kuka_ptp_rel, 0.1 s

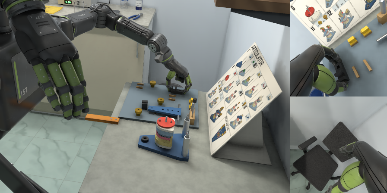R joints 149 61 -96 113 -84 114 -105, 357 -308 379, 0 0 -100, 86 -51 0, 96, tips 15 -12 123, 21 106 124, 4 106 125, -13 107 122, -28 104 102. L joints 96 79 -107 99 69 -46 35, 501 443 27, 0 0 -100, -100 -8 0, 46, tips 15 -17 124, 23 -78 125, 7 -78 125, -10 -41 58, -21 -39 53. Torso joints 380. Base. Camera 583 -726 645, -16 85 -49, 97 22 7

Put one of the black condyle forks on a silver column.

L: PTP_REL {A1 0.40, A2 0.13, A3 0.42, A4 0.15, A5 0.42, A6 -0.74, A7 -0.38}
L: GRIP(31.0)
